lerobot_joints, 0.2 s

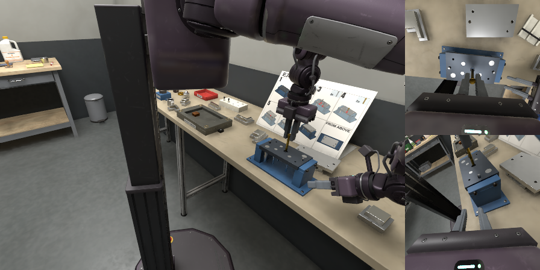R joints 78 41 -131 73 -27 58 -143, 409 -167 66, -39 72 -57, 92 28 -28, 26. L joints 91 9 -110 100 -70 -3 29, 386 -17 153, 0 0 -100, 48 -88 0, 13. Torso joints 916. Base. Camera -7 -592 510, 13 86 -49, 99 -15 1
{"right_j1.pos": 78.1, "right_j2.pos": 40.6, "right_j3.pos": -130.9, "right_j4.pos": 73.0, "right_j5.pos": -26.9, "right_j6.pos": 57.7, "right_j7.pos": -143.2, "right_grip.pos": 23, "left_j1.pos": 91.1, "left_j2.pos": 9.1, "left_j3.pos": -110.2, "left_j4.pos": 100.1, "left_j5.pos": -70.0, "left_j6.pos": -2.8, "left_j7.pos": 29.0, "left_grip.pos": 11, "t1.pos": 916.1, "forward.pos": 0.0, "left.pos": 0.0, "turn_left.pos": 0.0}

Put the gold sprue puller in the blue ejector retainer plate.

{"right_j1.pos": 78.1, "right_j2.pos": 40.6, "right_j3.pos": -130.9, "right_j4.pos": 73.0, "right_j5.pos": -26.9, "right_j6.pos": 57.7, "right_j7.pos": -143.2, "right_grip.pos": 23, "left_j1.pos": 91.6, "left_j2.pos": 8.7, "left_j3.pos": -111.1, "left_j4.pos": 100.1, "left_j5.pos": -69.0, "left_j6.pos": -2.4, "left_j7.pos": 29.2, "left_grip.pos": 0, "t1.pos": 916.2, "forward.pos": -0.1, "left.pos": -0.2, "turn_left.pos": 0.0}
